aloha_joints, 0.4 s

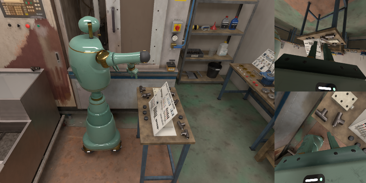R joints 115 49 -139 140 -145 63 -114, 341 -197 1093, 32 11 -94, 33 -94 0, 46. L joints -3 27 -18 129 -146 91 -71, 301 77 1048, 13 -76 -64, 99 17 0, 21. Torso joints 495. Base. Camera -467 -1364 1991, 47 64 -61, 82 -57 3
[-0.053, 0.465, -0.319, 2.251, -2.551, 1.596, -1.244, 0.20, 2.001, 0.849, -2.418, 2.450, -2.537, 1.108, -1.995, 0.41, 0.495, 0.000, 0.000, 0.000]

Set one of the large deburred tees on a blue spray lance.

[-0.055, 0.466, -0.318, 2.253, -2.551, 1.595, -1.244, 0.20, 2.001, 0.848, -2.418, 2.451, -2.539, 1.110, -1.994, 0.41, 0.495, 0.017, -0.023, -0.235]
